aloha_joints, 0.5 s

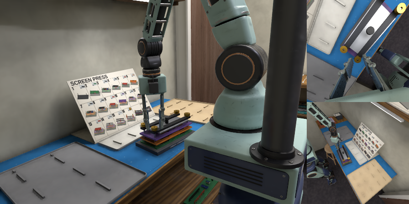R joints -6 17 -16 135 10 30 -154, 357 -52 118, 0 0 -100, -70 -71 0, 37. Torso joints 429. Base. Camera -140 562 430, 60 -75 -28, -79 -62 -5
[-0.104, 0.292, -0.286, 2.355, 0.169, 0.515, -2.680, 0.27, 0.429, 0.000, 0.000, 0.000]

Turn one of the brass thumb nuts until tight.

[-0.069, 0.297, -0.247, 2.357, 0.147, 0.504, -2.812, 0.00, 0.429, 0.000, 0.000, 0.000]
